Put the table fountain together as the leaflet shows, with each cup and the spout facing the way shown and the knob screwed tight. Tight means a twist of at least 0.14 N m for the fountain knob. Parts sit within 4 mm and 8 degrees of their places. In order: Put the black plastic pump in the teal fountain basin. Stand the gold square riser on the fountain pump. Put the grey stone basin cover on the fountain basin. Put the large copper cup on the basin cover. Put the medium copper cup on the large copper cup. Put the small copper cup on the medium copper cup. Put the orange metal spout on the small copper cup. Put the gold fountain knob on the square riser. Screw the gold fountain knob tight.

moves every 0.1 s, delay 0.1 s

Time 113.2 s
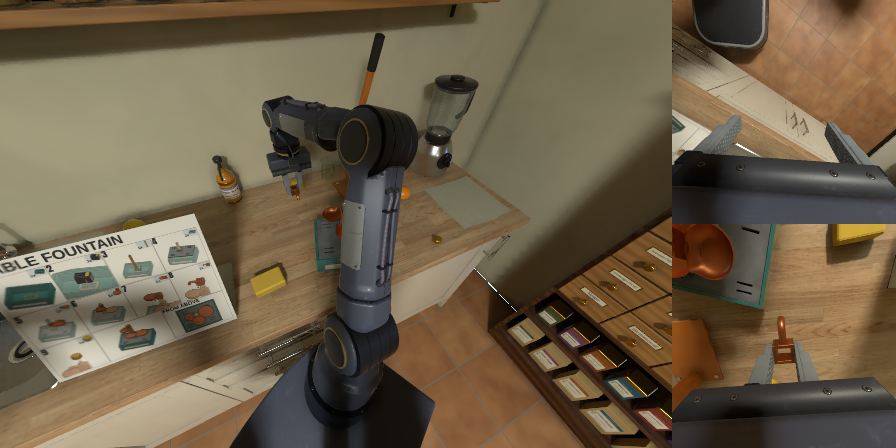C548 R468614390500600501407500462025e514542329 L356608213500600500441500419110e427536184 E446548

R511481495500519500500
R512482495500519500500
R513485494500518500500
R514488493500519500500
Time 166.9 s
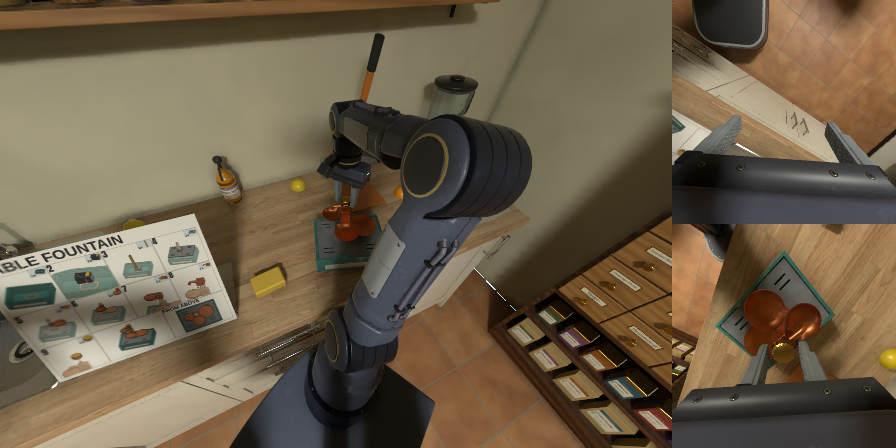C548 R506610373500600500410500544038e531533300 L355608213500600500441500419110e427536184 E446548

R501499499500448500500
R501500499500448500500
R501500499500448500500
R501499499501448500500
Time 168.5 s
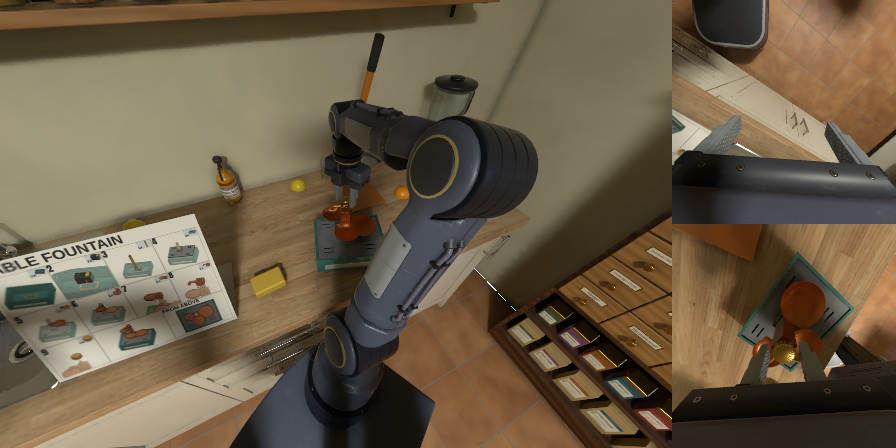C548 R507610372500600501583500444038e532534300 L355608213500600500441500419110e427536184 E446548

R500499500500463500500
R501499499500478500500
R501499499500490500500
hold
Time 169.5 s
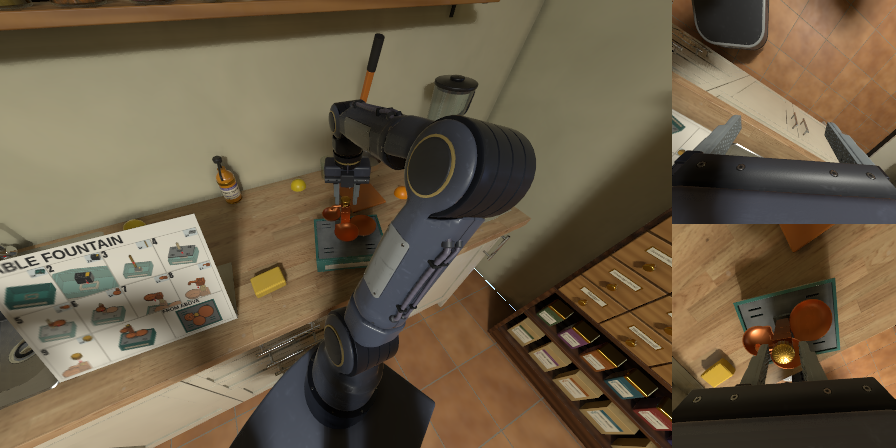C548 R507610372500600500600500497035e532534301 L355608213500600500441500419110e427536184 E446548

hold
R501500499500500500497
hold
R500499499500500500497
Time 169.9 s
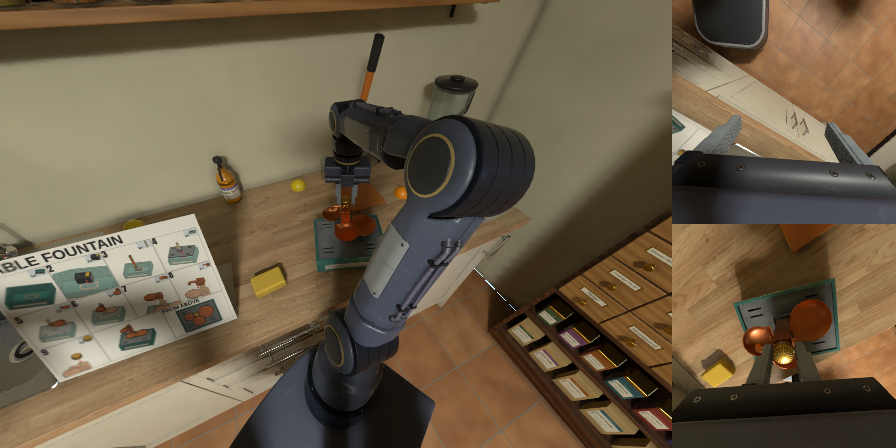C548 R507610373500600500600500497029e532534301 L355608213500600500441500419110e427536184 E446548

hold
R501499500500500500497
hold
R501499499500502501500
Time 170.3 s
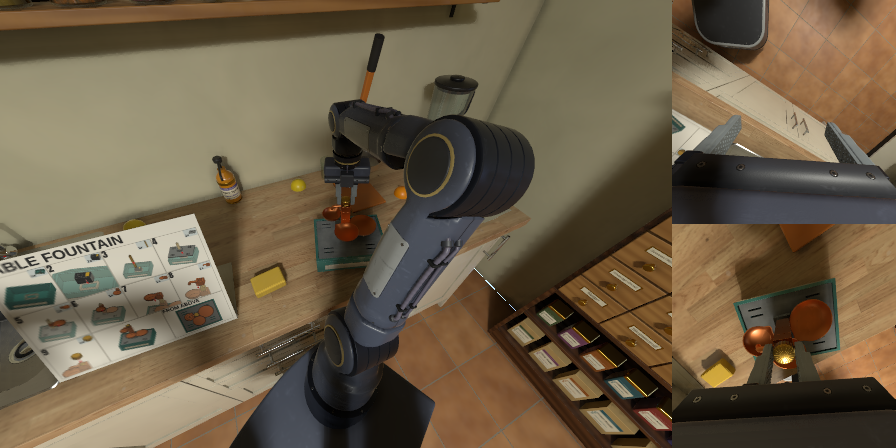C548 R507610373500600500600500497027e532534301 L355608213500600500441500419110e427536184 E446548

R501499499501509500500
R501499499501519500500
R500499499500531500500
R500499499500540500500
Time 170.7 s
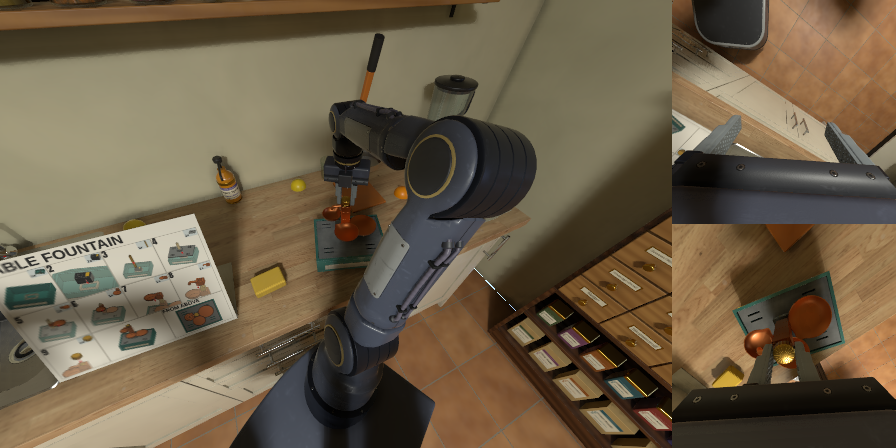C548 R507610372500600500598500478027e532534300 L355608213500600500441500419110e427536184 E446548

R500499499500545500500
R501499499500547501500
R501499500500546501500
R501499500500545500500
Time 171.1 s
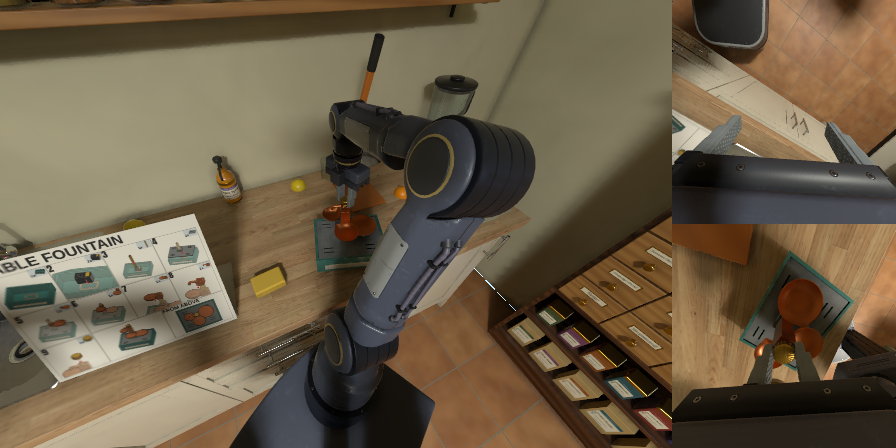C548 R507610372500600500564500423027e532533300 L355608213500600500441500419110e427536184 E446548

R500499499500545500500
R500500499500546500500
R500500499500546500500
R501500499500546500500
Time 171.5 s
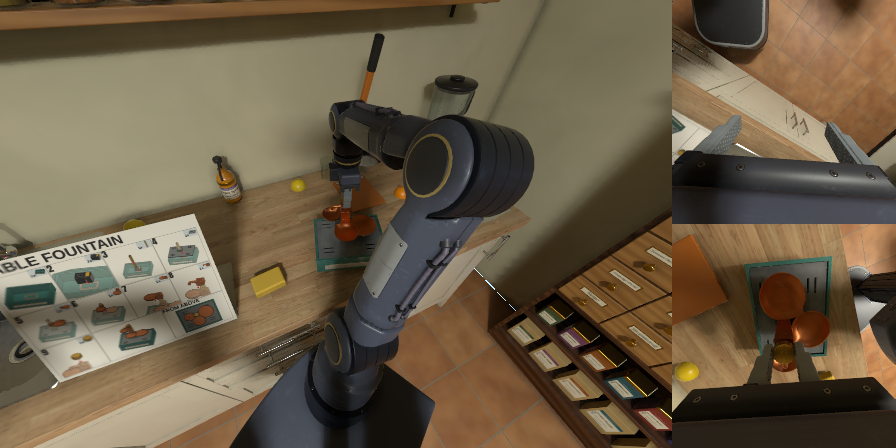C548 R506610372500600500504500400027e531533301 L355608213500600500441500419110e426536184 E446548

R501500499500546500500
R501500499500545500500
R501500499500545500500
R501500499500546500500
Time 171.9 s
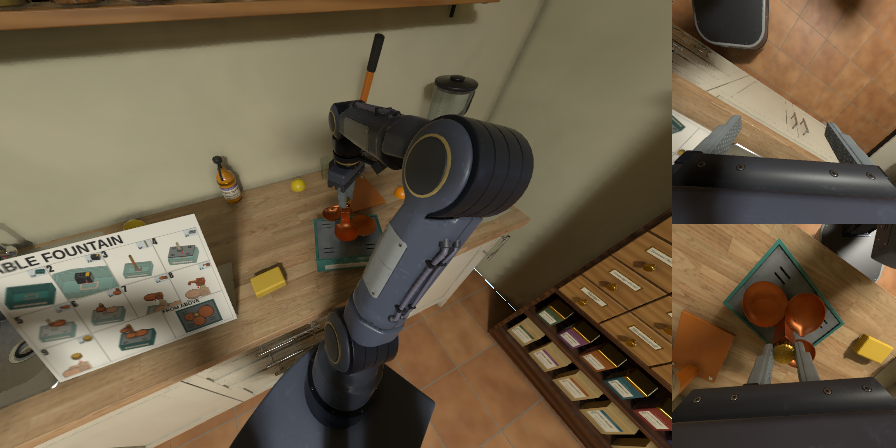C548 R506610372500600500441500420027e531533301 L355608213500600500441500419110e427536184 E446548

R501500499500545500500
R501500499500546500500
R501500500500547500500
R501500500501546500507
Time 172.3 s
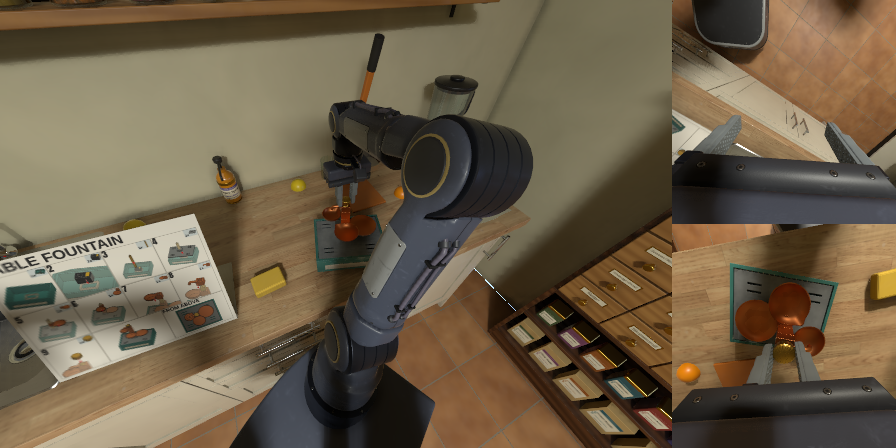C548 R506610372500600500404500473028e531533300 L355608213500600500441500419110e427536184 E446548

R501500500501545500500
R501500499500545500500
R501500499500547501500
R501499500500546500500
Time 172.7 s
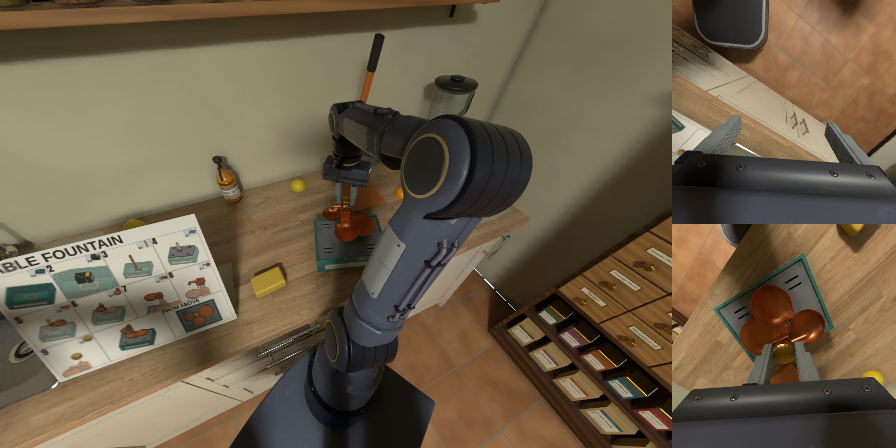C548 R506610372500600500408500538028e531533300 L355608213500600500441500419110e427536184 E446548

R501499500500545500500
R501499500500546500500
R501499499500546500500
R500499499500547500500
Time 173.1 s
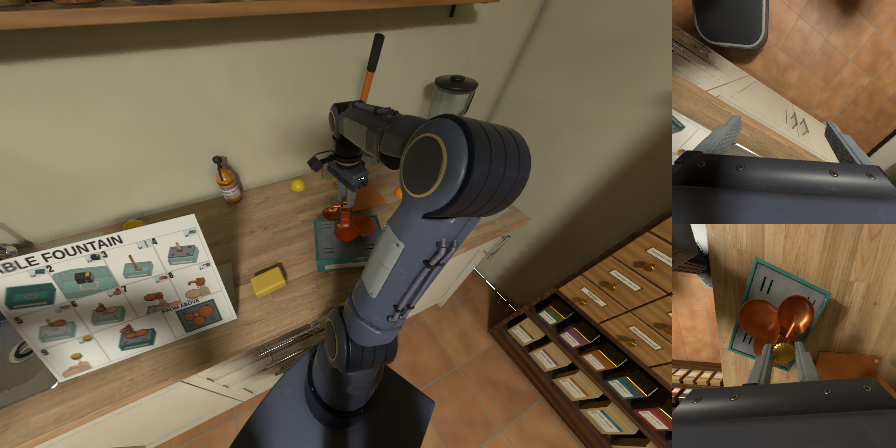C548 R506610373500600500451500587028e530533300 L355608213500600500441500419110e427536184 E446548

R500500499501546501500
R501500499501546501500
R501500500500546500507
R501500500500545500500
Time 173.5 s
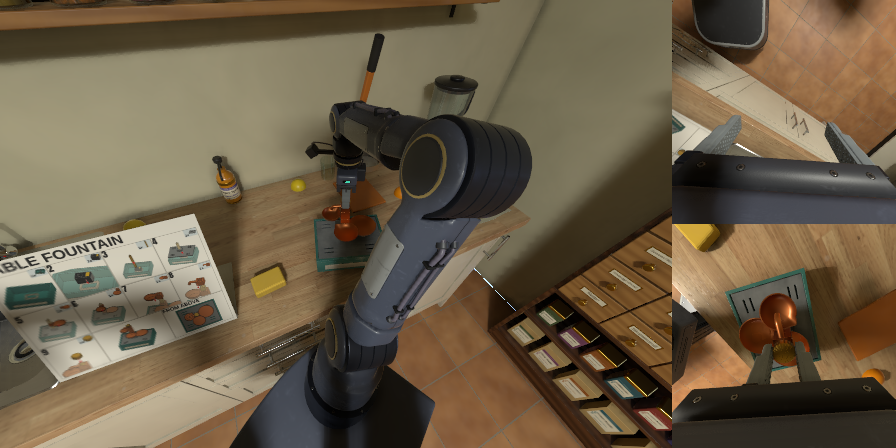C548 R507610373500600500515500599028e530533300 L355608213500600500441500419110e427536184 E446548

R501500500500546500500
R501499500500545500500
R501499499500537500500
R501499499501528500500
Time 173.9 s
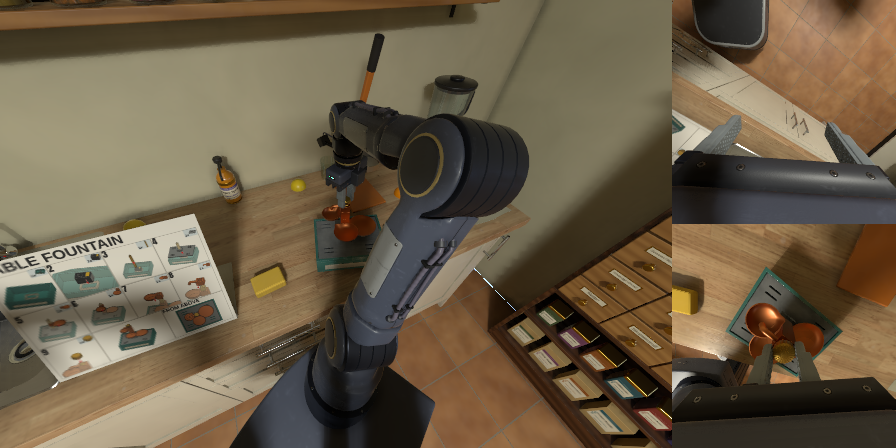C548 R507610373500600499571501570028e530533300 L355608213500600500441500419110e427536184 E446548

R501499499501515500500
hold
hold
R501499500500500500506
hold
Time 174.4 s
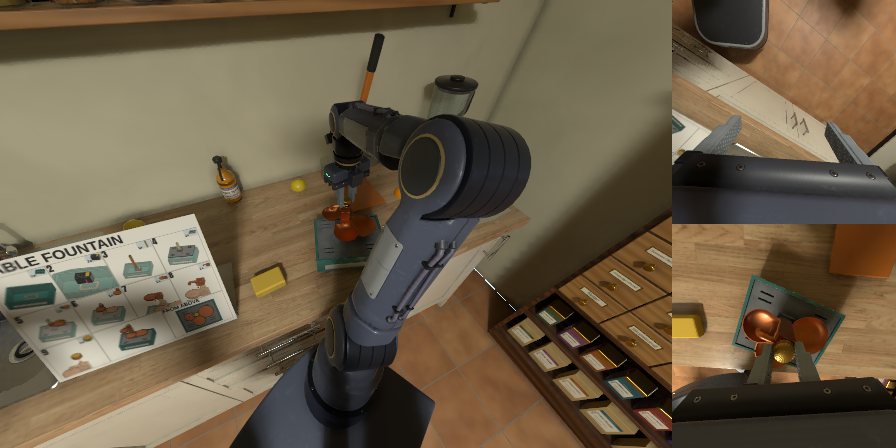C548 R507610372500600500583500556027e530533300 L355608213500600500441500419110e427536184 E446548

R501500500500501500500
R501500500500502500500
R501500499500502500500
R501500499500502500500
R501500499500503500500
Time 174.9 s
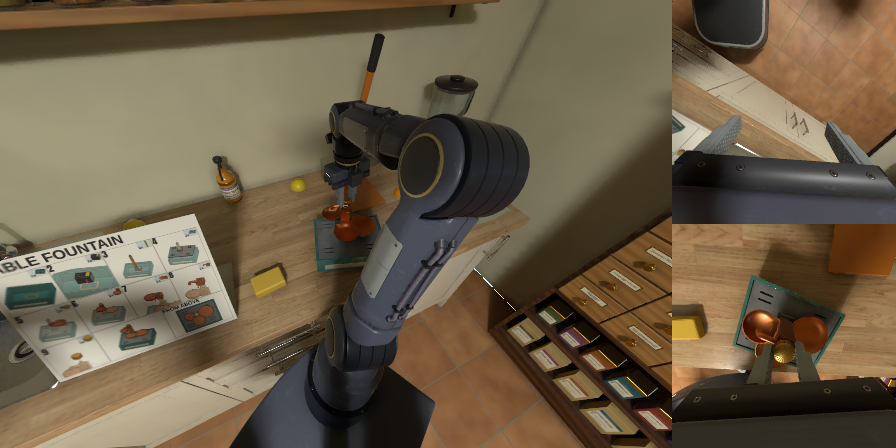C548 R507610373500600500584500554027e530533300 L355608213500600500441500419110e427536184 E446548

hold
hold
R501499500500501500500
hold
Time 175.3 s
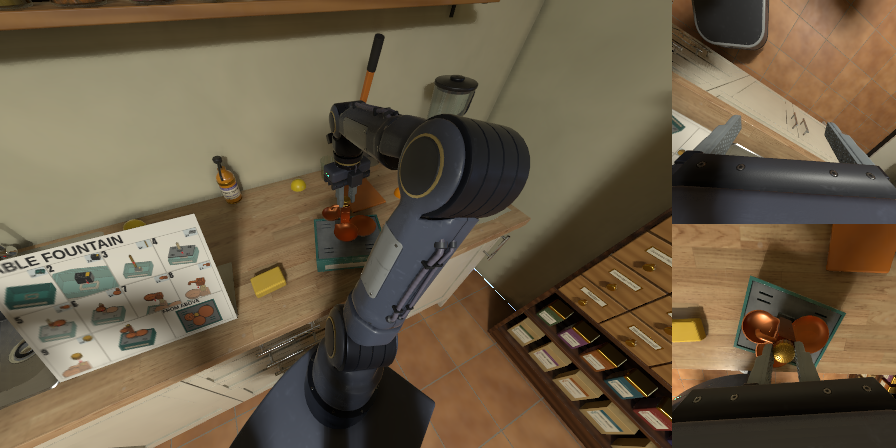C548 R507610372500600500585500552027e530533300 L355608213500600500441500419110e427536184 E446548

hold
R501500500501501500500
R500500500501502500500
R501500500500503500500
R501500500500503500500
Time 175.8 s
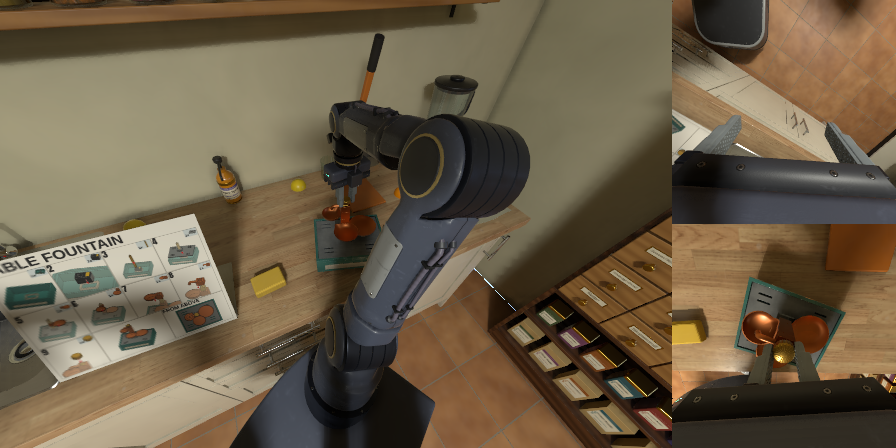C548 R507610373500600500587500550027e530533300 L355608213500600500441500419110e427536184 E446548

R501500500500502500506
R501500499500502500500
hold
hold
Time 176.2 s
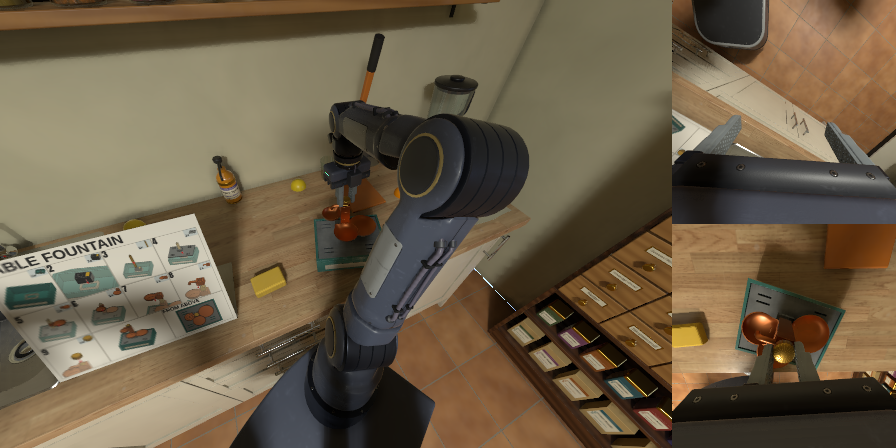C548 R507610373500600500588500547027e530533300 L355608213500600500441500419110e427536184 E446548

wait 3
R501499500500501500500
hold
R501500500500502500500
hold
R501499500500502500500
R501499500500502500500
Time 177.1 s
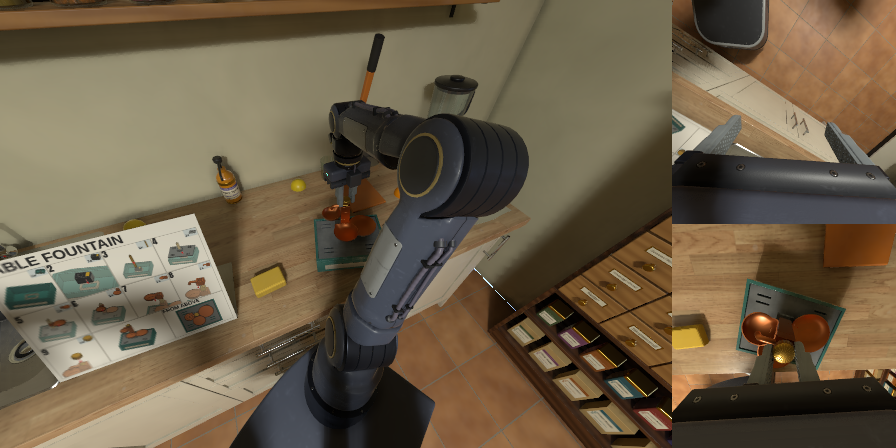C548 R507610373500600500589500546027e530533300 L355608213500600500441500419110e427536184 E446548

hold
R501499500501501500500
hold
hold
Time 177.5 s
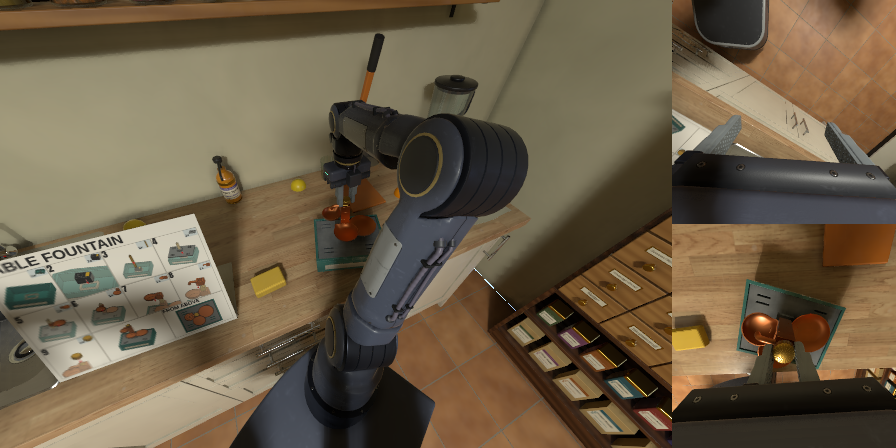C548 R507610373500600500590500545027e530533300 L355608213500600500441500419110e427536184 E446548

R501499499500501500515
R501499499500501500511
hold
hold
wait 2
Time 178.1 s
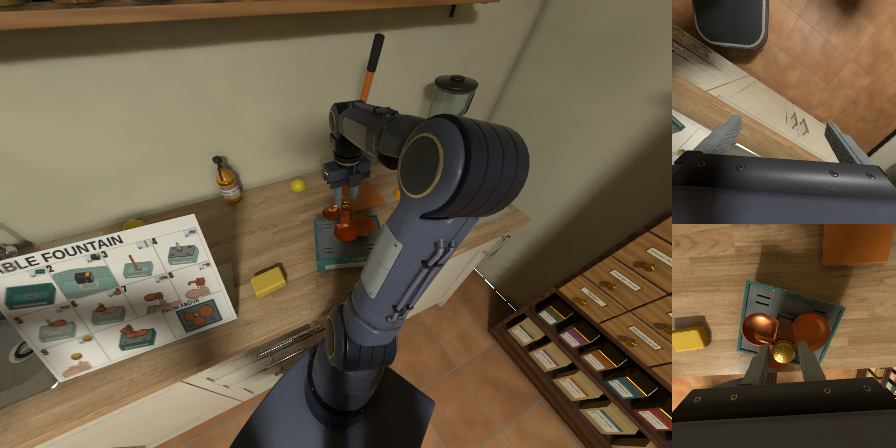C548 R507610373500600500590500544038e530533300 L355608213500600500441500419110e427536184 E446548

R501500500500495500500
R501500500500487500500
R501500499500476500500
R500500499500465500500
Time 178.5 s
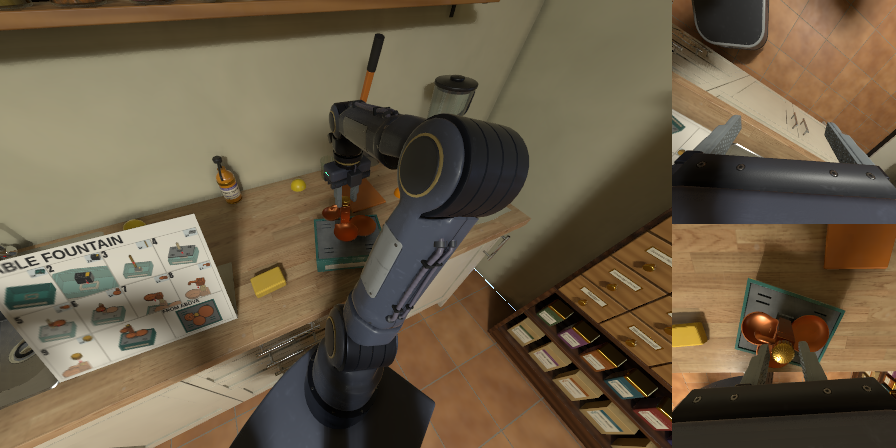C548 R507610373500600500586500551038e530533300 L355608213500600500441500419110e427536184 E446548

R501500499500459500500
R501500499500457500500
R501499499500458500500
R501499499500457500500
